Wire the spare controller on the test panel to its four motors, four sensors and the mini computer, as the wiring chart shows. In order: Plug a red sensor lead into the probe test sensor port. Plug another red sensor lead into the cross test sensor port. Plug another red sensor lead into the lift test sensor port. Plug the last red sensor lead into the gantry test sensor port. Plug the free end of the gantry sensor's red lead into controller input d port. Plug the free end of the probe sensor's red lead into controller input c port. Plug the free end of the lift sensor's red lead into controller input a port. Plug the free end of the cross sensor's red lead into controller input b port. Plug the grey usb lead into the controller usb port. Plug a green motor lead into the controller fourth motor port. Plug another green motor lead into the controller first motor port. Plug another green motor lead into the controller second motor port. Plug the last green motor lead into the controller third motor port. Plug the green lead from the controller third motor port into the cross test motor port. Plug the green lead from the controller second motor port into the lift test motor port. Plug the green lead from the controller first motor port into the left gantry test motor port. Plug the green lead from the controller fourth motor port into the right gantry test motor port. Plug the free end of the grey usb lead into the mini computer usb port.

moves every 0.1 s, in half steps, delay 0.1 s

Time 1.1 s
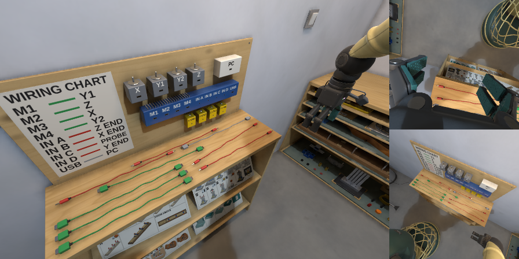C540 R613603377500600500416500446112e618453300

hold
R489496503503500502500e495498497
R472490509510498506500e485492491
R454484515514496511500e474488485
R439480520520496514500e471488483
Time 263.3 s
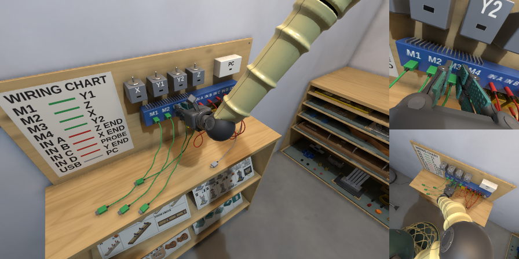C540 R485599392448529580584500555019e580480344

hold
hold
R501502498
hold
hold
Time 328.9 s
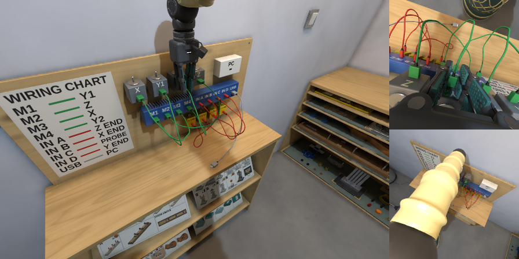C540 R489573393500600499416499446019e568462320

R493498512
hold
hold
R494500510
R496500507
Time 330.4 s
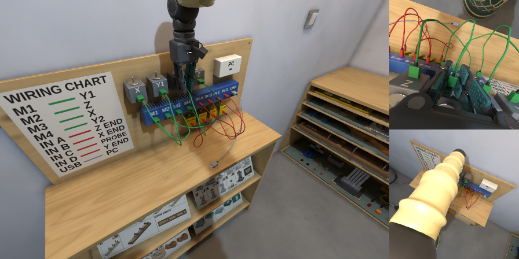C540 R490573393499600500416499446032e569461319

hold
R501498498
R504492493
R507486488
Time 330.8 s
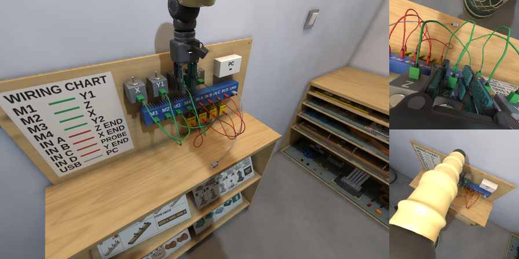C540 R490572392499600500416499446032e569460319

R511482486
R512480484
R511480481
R510482483
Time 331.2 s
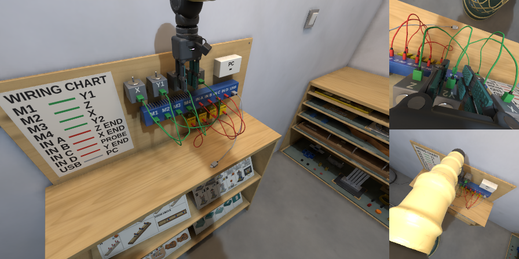C540 R492569389499600500416499446032e572458315

R507486488
R504492493
hold
hold
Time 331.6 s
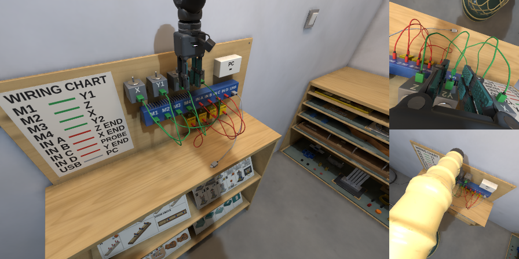C540 R494566387499600500416499446032e574456313

R511498490501492498496
R524496479501482498500
R537492469500474500500
R544494465500468500500
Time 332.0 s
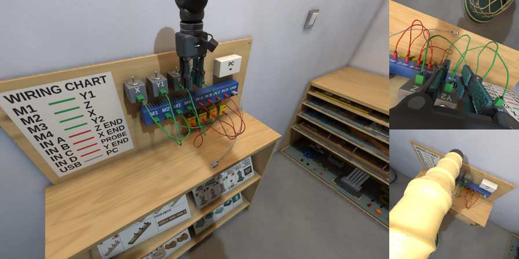C540 R499566383500600500423500436028e580454312

R545498466500466500500e567494498
R543500467498466499500e564498501
R543504467498466499500e561500499
R542510464500466500500e558502500
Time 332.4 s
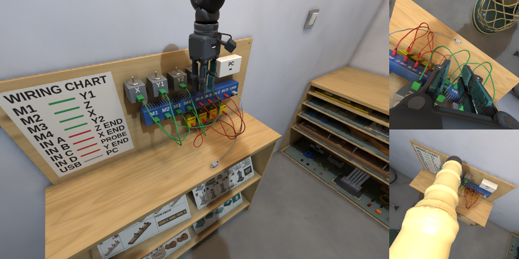C540 R507566376500600500439500420028e594454311

R543518463500466500500e557502501
R543526463498466499500e554506504
R542532464498468499500e550510506
R538536467500468500500e548512510
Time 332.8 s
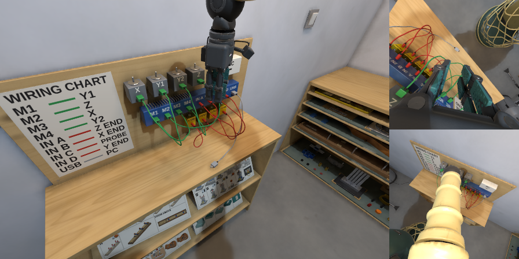C540 R516570368500600500462500408028e606455311

R532538470500466500500e540514515
R526540476501466498500e533518519
R520542486501466498500e524520526
R517546491498466499500
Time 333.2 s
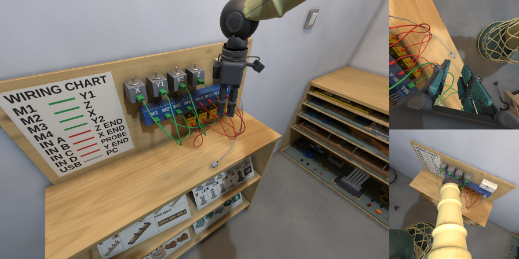C540 R524580362500600501490501400028e614458315

R514550492498468499500
R513556494500468500500
R510562494500466500500
R509566496500466500500
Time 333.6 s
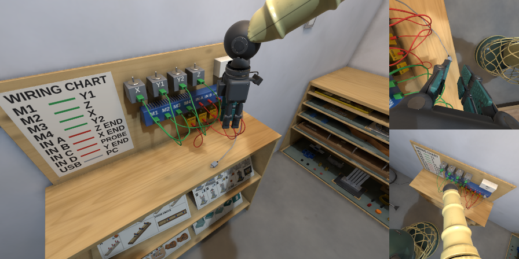C540 R527593361500600500516500401028e615464323

R509568501500466500500
R509570501500466500500e499536546
R507574500502466501500e493538547
R503576502502468501500
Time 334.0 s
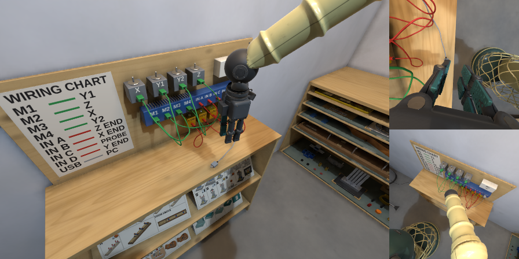C540 R528609361500600500541500409028e614472333

R494580506500470500500
R487586513500472500500
R480592525500472500500e454556559
R477592531502474501500e451562559
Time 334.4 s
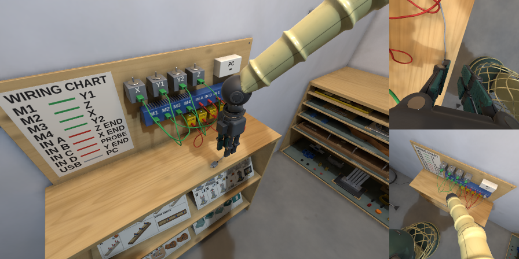C540 R526628364501600500560499420028e605482345

R479576524502480501500e456550546
R482552515502486501500e467534529
R491524507502492501500e483516513
Re496502502
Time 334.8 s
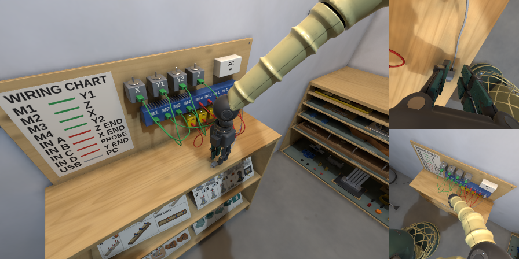C540 R523640368501600500569500428028e598490352

R500498500
hold
R498500499
R497506501500502500500
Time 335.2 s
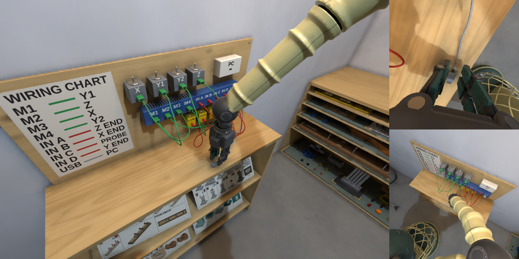C540 R523640368500600500569500428028e598490352

R496512500499504502500
R496520500
R497524501500502500500
R499520502
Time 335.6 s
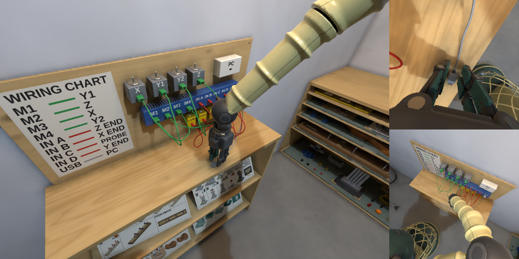C540 R522645369500600500568500426028e595492354

R498514499
hold
hold
R500504500500500500472
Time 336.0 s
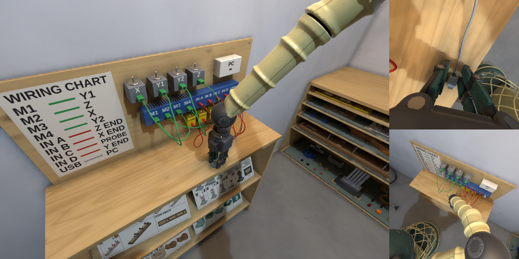C540 R522646369500600500568500426028e594493354

hold
hold
hold
hold
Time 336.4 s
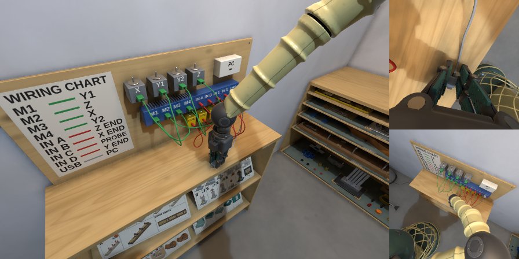C540 R522646368500600500568500426019e594493354

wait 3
R506480494
R513458489500502500500
R524452484500510500500
R533462484500520500500
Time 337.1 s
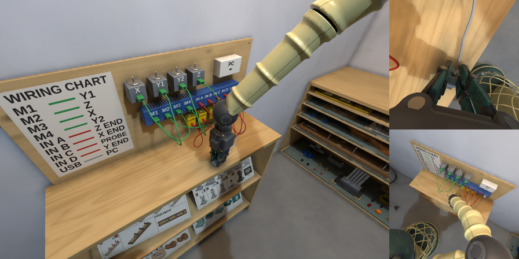C540 R525639366500600500565501424019e599488350

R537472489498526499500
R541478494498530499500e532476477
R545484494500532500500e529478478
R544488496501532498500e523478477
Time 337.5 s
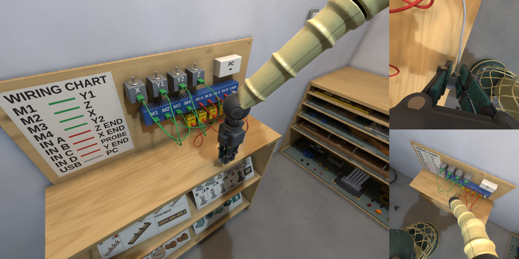C540 R534634365499600500547500412019e606482345

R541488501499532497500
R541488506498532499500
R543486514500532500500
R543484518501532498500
